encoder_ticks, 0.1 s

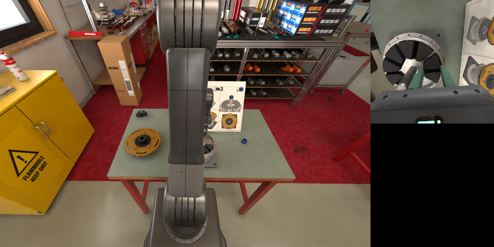R joints 2 28 109 0 43 -92, 422 -78 111, 0 0 -100, 100 0 0, 39. Torso joints 449. Base. Head 0 45. Camera -87 0 693, 71 0 -71, 0 -100 0
2072,2364,3293,2049,2535,999,39,449,0,0,2048,2049,2560

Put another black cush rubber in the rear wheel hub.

2072,2371,3297,2049,2524,999,30,449,0,0,2048,2048,2560
